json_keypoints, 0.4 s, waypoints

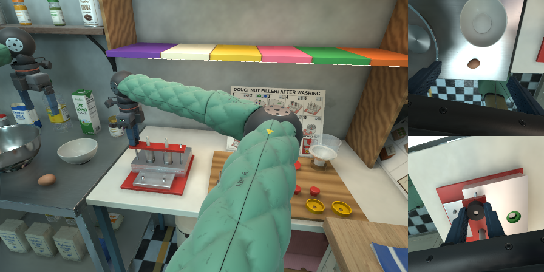R 773 177 146, 0 0 -100, 98 19 0, 27. L 673 459 268, 0 0 -100, 0 -100 0, 110. Base. Camera 202 -290 551, 83 28 -49, 32 -95 1
{"right": {"points": [772.3, 177.2, 266.2, 749.5, 172.8, 146.1, 795.7, 181.8, 146.2]}, "left": {"points": [673.6, 458.5, 388.3, 673.4, 393.5, 268.3, 673.3, 523.5, 268.4]}, "base": [0.0, 0.0, 0.000]}

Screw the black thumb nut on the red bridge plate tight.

{"right": {"points": [771.9, 176.7, 264.8, 758.4, 189.1, 144.7, 785.7, 163.9, 144.8]}, "left": {"points": [673.8, 458.2, 390.5, 673.6, 393.3, 270.5, 673.5, 523.3, 270.5]}}
